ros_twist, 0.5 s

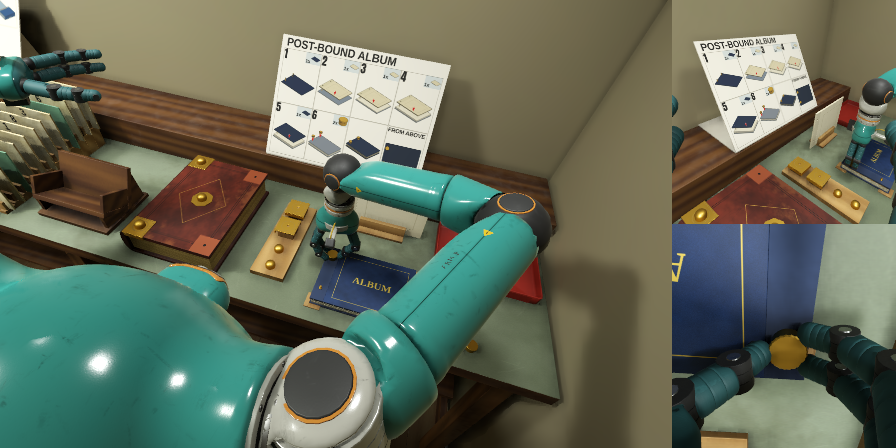R 447 -140 41, 1 0 -100, -12 99 0, 15, tips 0 -16 145, 12 17 146, -12 16 146. L 402 303 384, 63 -77 -7, -77 -63 3, 126, tips 0 75 145, 12 -74 147, -12 -74 147. Base. Camera -59 -245 676, 68 14 -72, 28 -96 7

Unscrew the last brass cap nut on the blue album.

right_twist: {linear: {x: 0.004, y: 0.005, z: 0.002}, angular: {x: -0.02, y: 0.01, z: 1.92}}
right_gripper: {position: 0.001}
right_thumb: {thumb_x: 0.000, thumb_y: 0.001, thumb_z: 0.000}
right_index: {index_x: 0.000, index_y: 0.002, index_z: 0.000}
right_middle: {middle_x: 0.000, middle_y: 0.000, middle_z: 0.002}
left_twist: {linear: {x: 0.000, y: 0.000, z: 0.000}, angular: {x: 0.00, y: 0.00, z: 0.00}}
left_gripper: {position: 0.126}
left_thumb: {thumb_x: 0.000, thumb_y: 0.000, thumb_z: 0.000}
left_index: {index_x: 0.000, index_y: 0.000, index_z: 0.000}
left_middle: {middle_x: 0.000, middle_y: 0.000, middle_z: 0.000}
cmd_vel: {linear: {x: 0.000, y: 0.000}, angular: {z: 0.000}}
